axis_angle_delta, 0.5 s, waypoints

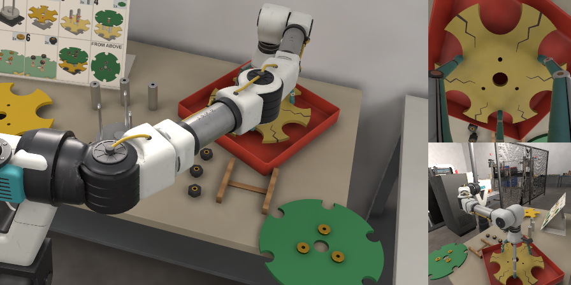R 711 -452 49, 0 0 -100, -60 -80 0, 175, tips 0 -98 197, 86 51 197, -86 51 197. Base. Camera -632 -438 1140, 73 6 -68, 14 -99 7

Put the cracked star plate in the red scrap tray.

position: 0.0 0.0 -3.4; rotation: -0.01 -1.00 -0.09 0.5; gripper: 17.2; thumb: 0.0 4.5 0.8; index: -5.7 -3.7 0.8; middle: 5.6 -3.6 0.7
base: 0.0 0.0 0.0
